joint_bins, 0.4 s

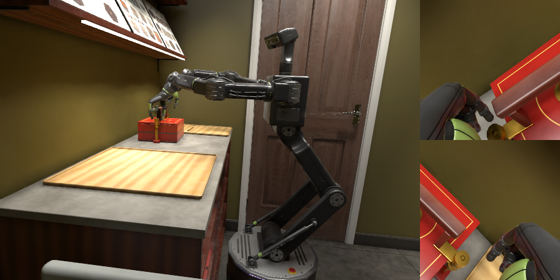R joints 103 36 -99 68 85 -58 25, 667 -217 1032, 0 0 -100, 98 19 0, 22, tips 15 21 124, 16 73 125, 6 43 74, -10 40 66, -21 39 59. L joints 90 13 -82 60 58 -73 51, 674 60 1000, -1 0 -100, -100 -3 1, 23, tips 15 -20 125, 15 -73 125, 6 -44 74, -10 -40 66, -21 -39 60. Torso joints 404. Base. Camera 289 1425 1196, 7 -97 -22, -100 -8 4

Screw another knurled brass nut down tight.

128 128 128 128 128 128 128 60 128 128 128 128 128 128 128 128 128 128 128 128 128 128 128 126 128 127 129 125 129 132 62 128 128 128 128 128 128 128 128 128 128 128 128 128 128 128 128 128 128 128
